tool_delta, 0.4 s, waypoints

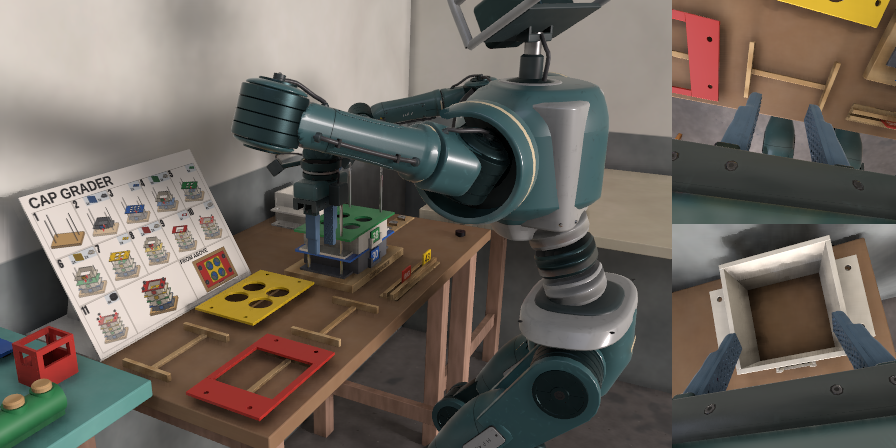R -41 469 1746, -48 83 29, 52 0 85, 92. L -27 422 1137, 0 100 0, 50 0 87, 45. Base. Camera 584, 0 32 95, 100 0 0

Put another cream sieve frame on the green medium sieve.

R501501544500501499500 L500500500
